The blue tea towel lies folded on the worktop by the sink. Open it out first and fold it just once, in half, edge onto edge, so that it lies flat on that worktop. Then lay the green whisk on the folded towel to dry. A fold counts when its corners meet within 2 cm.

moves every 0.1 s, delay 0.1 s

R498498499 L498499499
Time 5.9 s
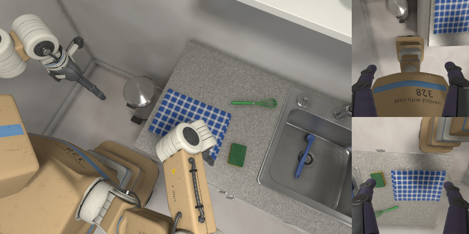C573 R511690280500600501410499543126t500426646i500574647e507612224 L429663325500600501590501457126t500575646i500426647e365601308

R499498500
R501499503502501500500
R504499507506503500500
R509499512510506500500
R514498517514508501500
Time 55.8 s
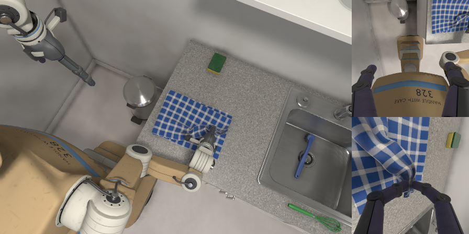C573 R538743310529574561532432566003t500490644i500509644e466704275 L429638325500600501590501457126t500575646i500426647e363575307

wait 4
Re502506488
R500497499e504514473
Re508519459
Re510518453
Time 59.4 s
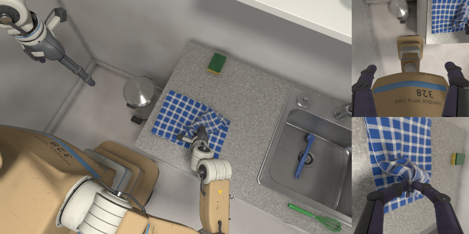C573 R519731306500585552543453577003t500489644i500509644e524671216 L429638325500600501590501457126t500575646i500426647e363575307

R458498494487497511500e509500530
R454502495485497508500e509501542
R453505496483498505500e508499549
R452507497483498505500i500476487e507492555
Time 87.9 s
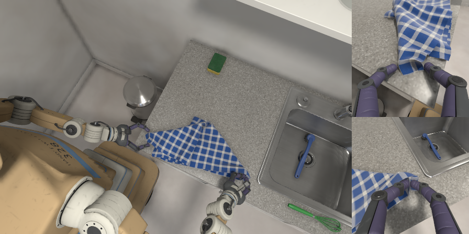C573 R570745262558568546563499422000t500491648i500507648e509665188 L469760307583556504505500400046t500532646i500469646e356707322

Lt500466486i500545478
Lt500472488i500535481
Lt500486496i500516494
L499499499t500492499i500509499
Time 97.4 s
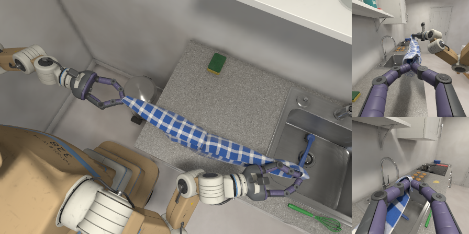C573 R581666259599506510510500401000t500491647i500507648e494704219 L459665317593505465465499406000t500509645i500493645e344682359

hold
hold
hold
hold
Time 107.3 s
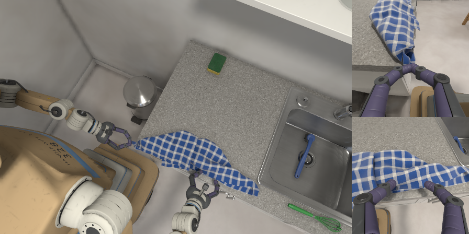C573 R530741263541566563584499446054t500465646i500535647e465685178 L450757300577557472466500406000t500505644i500498643e343703337

R457506524500488501500
R459507523499489500500
R466506519499491500500
R474506514500493501500
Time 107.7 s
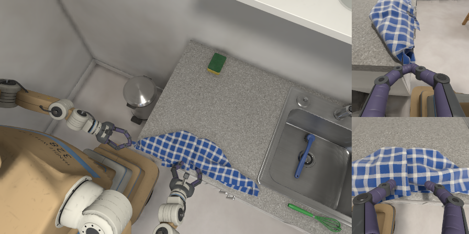C573 R513745273530567568592499460055t500464646i500535647e460688180 L450757300577557472466500406000t500505644i500498643e343703337

R486503508500496501500
R494501502
hold
hold
hold
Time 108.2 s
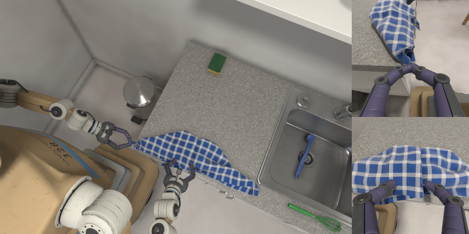C573 R508746276526567569593500464055t500464646i500535647e458690182 L450757300577557472466500406000t500505644i500498643e343703337

hold
R498505502t500499500i500501500
R498512505
R498516507
R498515507t500499500i500501500
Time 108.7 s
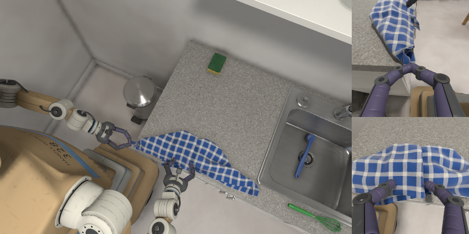C573 R508750278526567569593500464056t500463646i500536647e457693185 L450757300577557472466500406000t500505644i500498643e343703337

R498515508
R498514507i500501500
R498508504
hold
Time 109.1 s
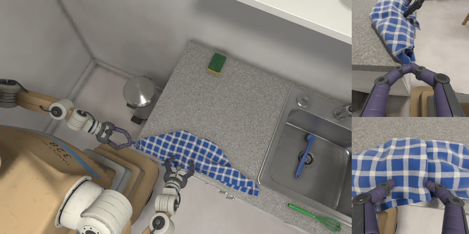C573 R508756280526567569593500464057t500463646i500536647e457696188 L450757300577557472466500406000t500505644i500498643e343703337

hold
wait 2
R498499500
R498500500
R499500500
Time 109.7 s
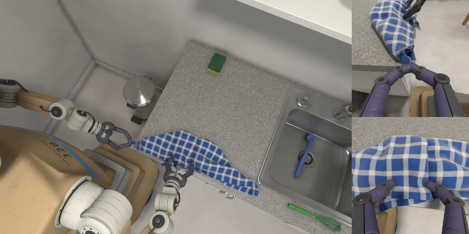C573 R507757281526567569593500464057t500463646i500537647e456696188 L450757300577557472466500406000t500505644i500498643e343703337

R499500500
R499500499
R499500499
R499500499
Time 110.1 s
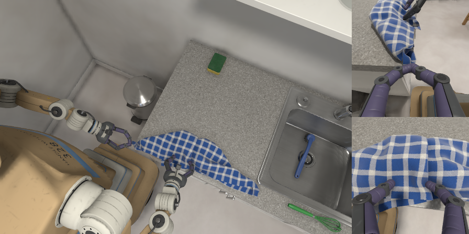C573 R507758281526567569593500464057t500463646i500537647e456697189 L450757300577557472466500406000t500505644i500498643e343703337

R498500500
R498500500
R499500500
R499500500
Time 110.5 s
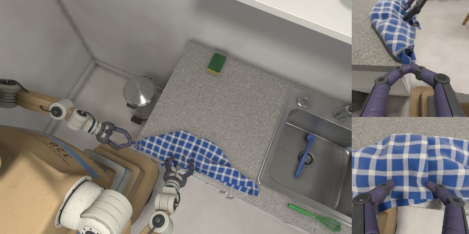C573 R507758281526567569593500464058t500463646i500537647e456697189 L450757300577557472466500406000t500505644i500498643e343703337

hold
R498500499
Rt500499499i500501500
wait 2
Rt500499500
hold
Rt500504501i500495500
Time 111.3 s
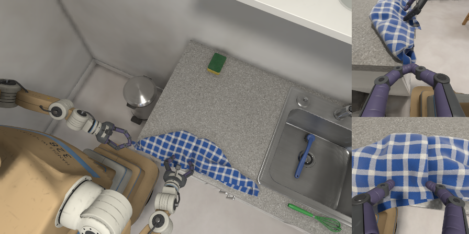C573 R507759281527567569593500464059t500462645i500537647e456697189 L450757300577557472466500406000t500505644i500498643e343703337

hold
Rt500512500i500489500
R499500500t500508499i500488498
Rt500517496i500475493
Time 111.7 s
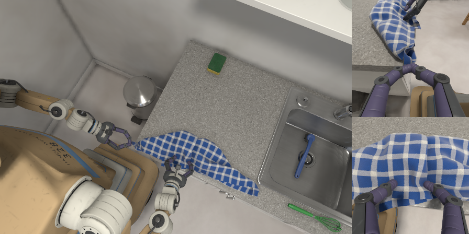C573 R507759281527567569593500464042t500471646i500529646e456697189 L450757300577557472466500406000t500505644i500498643e343703337

Rt500522492i500466487
Rt500521493
Rt500515495i500481493
Rt500512497i500486496
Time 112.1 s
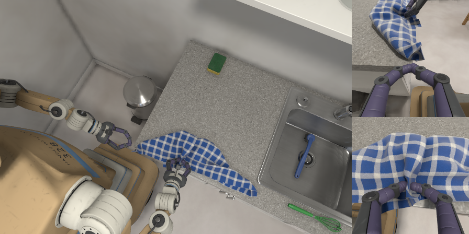C573 R507759281526567569593500464003t500487641i500506639e456697189 L450757300577557472466500406000t500505644i500498643e343703337

R499500499
Rt500509498i500489497
R499500500t500506499i500494499
Rt500513495i500486494
Rt500516493i500481491
R499500500t500517492i500480489
hold
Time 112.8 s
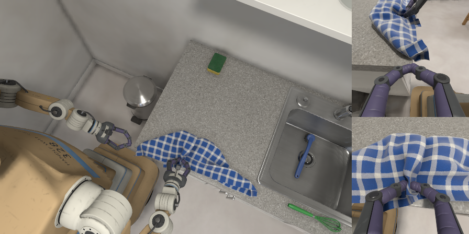C573 R507759281527567569593500464001t500488644i500506642e456697189 L450757300577557472466500406000t500505644i500498643e343703337

R499500500t500517492i500480489
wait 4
Ri500479489
hold
Rt500517492
hold
hold
hold
R500492501
R501484503
R503476510
R505473514t500518491
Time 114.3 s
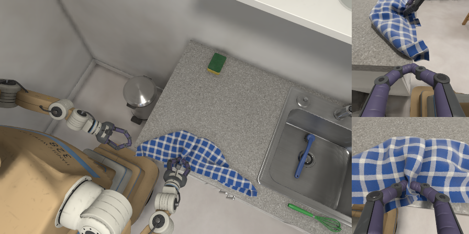C573 R508756281526568569593500464001t500488644i500506643e457696188 L450757300577557472466500406000t500505644i500498643e343703337

R504480511
hold
hold
hold
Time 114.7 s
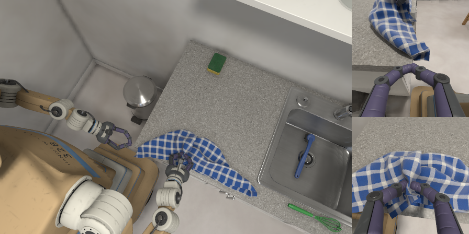C573 R510749285526568569593500464001t500489644i500506643e461697189 L450757300577557472466500406000t500505644i500498643e343703337

hold
R500492504
R503484510
R506477517
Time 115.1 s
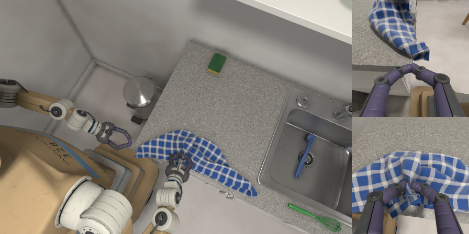C573 R510747287527567569593500464001t500489644i500506643e464697189 L450757300577557472466500406000t500505644i500498643e343703337

R509472523
R509475527
R508482527
R507490528499501500500
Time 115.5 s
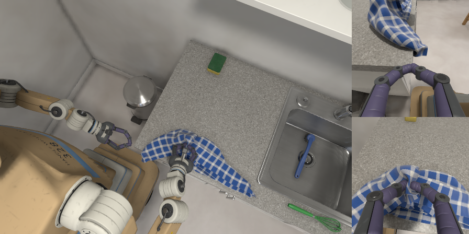C573 R513739295527567569593500464001t500489644i500506643e475699194 L450757300577557472466500406000t500505644i500498643e343703337

R508495528497502501500
R509499530496503502500
R510501531496503502500
R510503533496503501500
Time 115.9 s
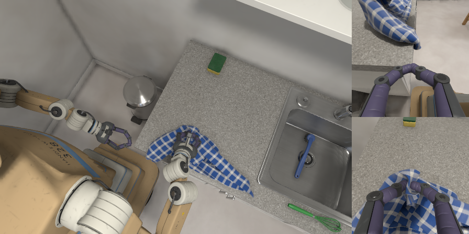C573 R517737307528570566592500462001t500489644i500506643e487703206 L450757300577557472466500406000t500505644i500498643e343703337

R509504533496503501500
R506505527497503501500i500478488
R505505520498502501500
R502502510
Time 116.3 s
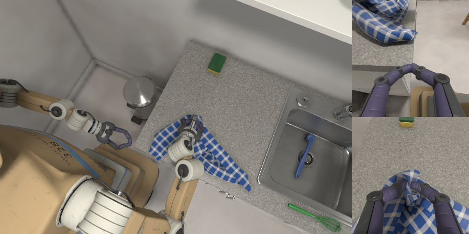C573 R522740321529574560590499457001t500489644i500506643e493706225 L450757300577557472466500406000t500505644i500498643e343703337

hold
R499498500
hold
hold
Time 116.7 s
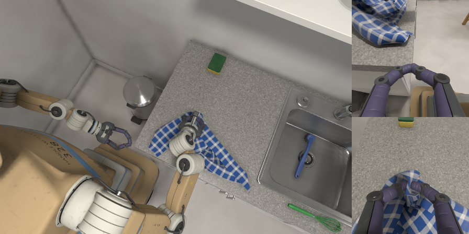C573 R523740323529575560590499457001t500489644i500506643e494706226 L450757300577557472466500406000t500505644i500498643e343703337

hold
hold
R496509508
R494520517
R495525518
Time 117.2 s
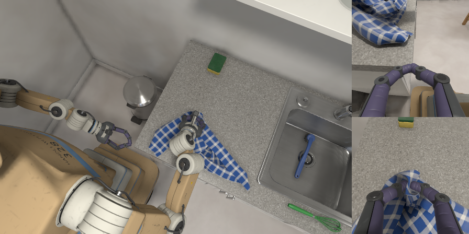C573 R522743325529575560590500457001t500489644i500506643e492707228 L450757300577557472466500406000t500505644i500498643e343703337

R497523514t500517492i500479489
R499514507t500508496i500489495
Rt500490500i500511502
Rt500478502i500526504
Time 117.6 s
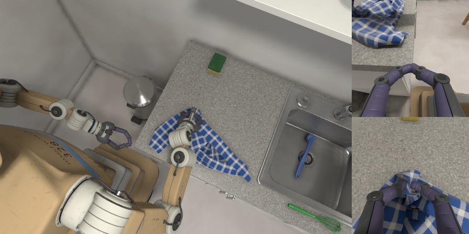C573 R522751330529575560590500457001t500489644i500506643e491708230 L450757300577557472466500406000t500505644i500498643e343703337

Rt500476502i500530504
Rt500485501i500521502
Ri500509500
hold
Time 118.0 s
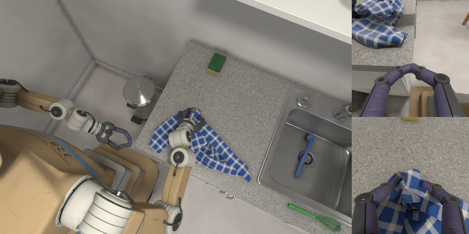C573 R521751330529575560590499457052t500465646i500534647e491708230 L450757300577557472466500406000t500505644i500498643e343703337

hold
hold
R498487499t500499500i500501500e504499502
R499476497t500498500i500502500
R500470494500501500500
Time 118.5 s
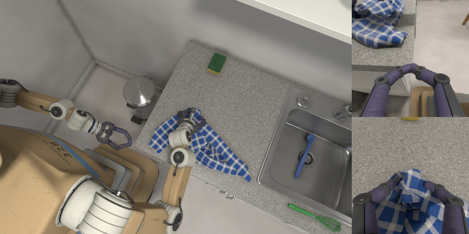C573 R521750330529575560590499457054t500465646i500535647e492708230 L450757300577557472466500406000t500505644i500498643e343703337

R502471491500502500500
R507477484500504500500i500501500
R513485477501506499500
R518491469501507499500e502495480
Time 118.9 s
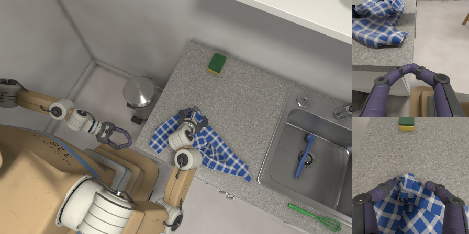C573 R523739326531574559589499454057t500463646i500536647e492708230 L450757300577557472466500406000t500505644i500498643e343704337

R523492464501508499500
R527492459501508500500
R529493457501507500500
R530495455501507499500
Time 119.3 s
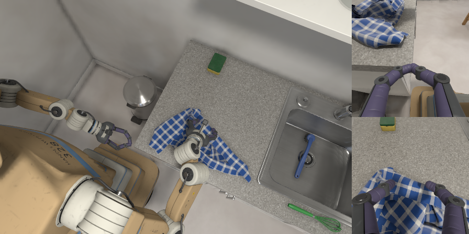C573 R533736312538573557584500445057t500463646i500537647e492705220 L450757300577557472466500406000t500505644i500498643e343703337

R531496454501507499500
R529497455501507499500
R526498457500507499500e495488473
R523499458500509499500
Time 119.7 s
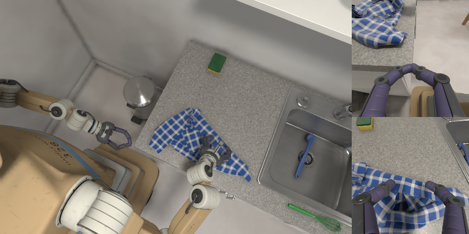C573 R548735291544571554577500436057t500463646i500537647e491699204 L450757300577557472466500406000t500505644i500498643e343703337

R521500459500511499500
R520503460500511499500
R520505461500511499500
R520507460499511500500
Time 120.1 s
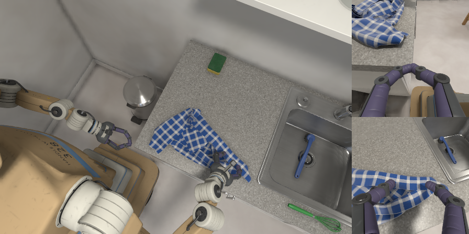C573 R556736276551571548569500428057t500463646i500537647e487698198 L450757300577557472466500406000t500505644i500498643e343703337

R519508460499511500500
R518510459500511500500
R515510461500511499500
R511508468499509499500
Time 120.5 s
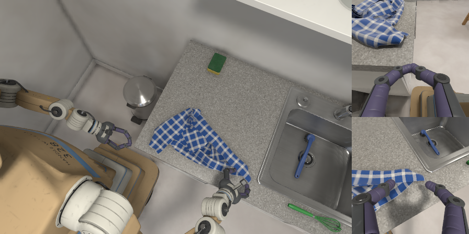C573 R565740259557571540557500418057t500463646i500537647e482697194 L450757300577557472466500406000t500505644i500498643e343703337

R508507476499507499500
R504504487e498499497
R501501495500502500500
R498498499
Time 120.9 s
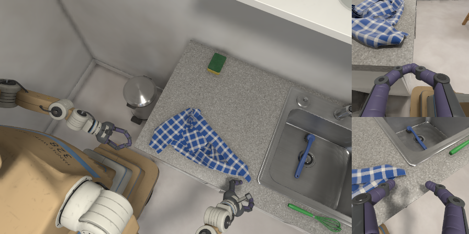C573 R569743249562571534549499413057t500463646i500537647e479697193 L450757300577557472466500406000t500505644i500498643e343703337

hold
R498497500 L499498499i500533475
R500495503500503500500 L502492500t500481489i500525484
R501492507500506500500 L506485500t500497497i500505497
